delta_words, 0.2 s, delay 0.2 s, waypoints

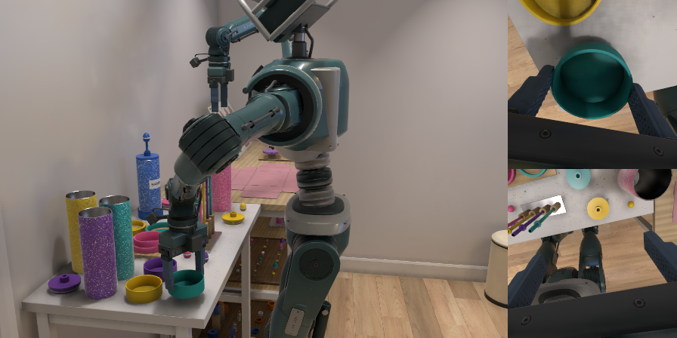R -107 197 1542, 0 100 0, 17 0 99, 110. L -160 531 1036, 0 100 -1, 64 1 77, 83. Base. Camera 587, 0 25 97, 100 0 0

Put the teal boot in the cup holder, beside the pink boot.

R up 1 L left 30 up 60 away 60 tipaway 0 close 12 B499500500
